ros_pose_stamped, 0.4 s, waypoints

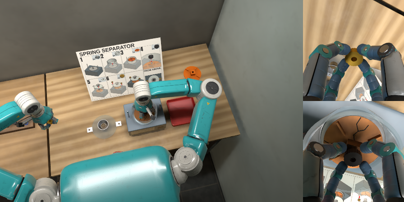R 361 -159 132, -1 0 -100, 46 89 0, 32, tips 0 -23 123, 22 0 122, 0 23 123, -23 0 122. L 374 273 200, 0 0 -100, 37 93 0, 20, tips 0 16 122, 15 0 123, 0 -17 122, -18 0 122. Base. Camera -77 -110 1246, 39 -8 -92, -21 -98 -1
right_pose: {position: {x: 0.3605, y: -0.1589, z: 0.1318}, orientation: {x: -0.236, y: -0.972, z: 0.002, w: 0.002}}
right_gripper: {position: 0.0317}
right_thumb: {thumb_x: 0.0000, thumb_y: -0.0225, thumb_z: 0.1226}
right_index: {index_x: 0.0220, index_y: 0.0000, index_z: 0.1225}
right_middle: {middle_x: 0.0000, middle_y: 0.0226, middle_z: 0.1226}
right_ring: {ring_x: -0.0227, ring_y: 0.0000, ring_z: 0.1224}
left_pose: {position: {x: 0.3744, y: 0.2735, z: 0.2004}, orientation: {x: 0.190, y: 0.982, z: 0.000, w: 0.000}}
left_gripper: {position: 0.0201}
left_thumb: {thumb_x: 0.0000, thumb_y: 0.0165, thumb_z: 0.1221}
left_index: {index_x: 0.0154, index_y: 0.0000, index_z: 0.1225}
left_middle: {middle_x: 0.0000, middle_y: -0.0171, middle_z: 0.1220}
left_ring: {ring_x: -0.0184, ring_y: 0.0000, ring_z: 0.1222}
base: {forward: 0.0000, left: 0.0000, turn_left: 0.000}

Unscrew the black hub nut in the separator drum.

right_pose: {position: {x: 0.3605, y: -0.1589, z: 0.1338}, orientation: {x: -0.359, y: -0.933, z: 0.001, w: -0.001}}
right_gripper: {position: 0.0335}
right_thumb: {thumb_x: 0.0000, thumb_y: -0.0240, thumb_z: 0.1230}
right_index: {index_x: 0.0237, index_y: 0.0000, index_z: 0.1233}
right_middle: {middle_x: 0.0000, middle_y: 0.0236, middle_z: 0.1226}
right_ring: {ring_x: -0.0234, ring_y: 0.0000, ring_z: 0.1224}
left_pose: {position: {x: 0.3748, y: 0.2738, z: 0.2014}, orientation: {x: 0.190, y: 0.982, z: 0.000, w: 0.000}}
left_gripper: {position: 0.0060}
left_thumb: {thumb_x: 0.0010, thumb_y: -0.0003, thumb_z: 0.1134}
left_index: {index_x: -0.0060, index_y: 0.0000, index_z: 0.1101}
left_middle: {middle_x: 0.0070, middle_y: 0.0059, middle_z: 0.1080}
left_ring: {ring_x: 0.0007, ring_y: 0.0000, ring_z: 0.1115}
base: {forward: 0.0008, left: 0.0000, turn_left: 0.000}
